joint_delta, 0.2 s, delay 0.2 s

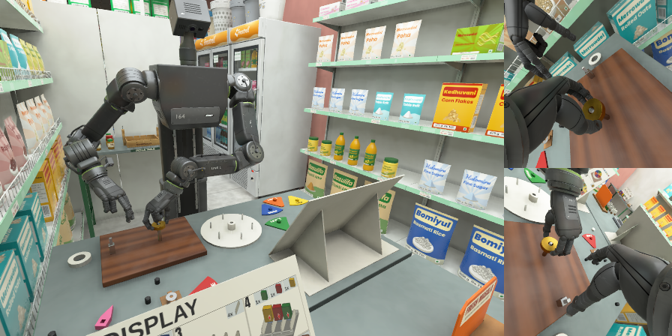R joints -34 35 25 130 61 -69 -31, 320 -321 152, 0 0 -100, 82 57 0, 81, tips 13 -11 103, 20 89 104, 5 89 105, -8 34 56, -18 33 50. L joints 33 -1 -78 88 32 -59 -1, 315 -209 85, 0 1 -100, -17 98 1, 37, tips 13 -13 104, 20 -63 105, 5 -63 105, -8 -36 47, -18 -35 43. Torso joints 871. Base. Camera 1103 -332 540, -81 49 -32, 51 86 3

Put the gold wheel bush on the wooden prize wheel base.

Rt500500500i500500500m500500500r500500500l500500500 L496501498495497507498485t501490499i499505499m500504499r500501500l500501501 B500500500
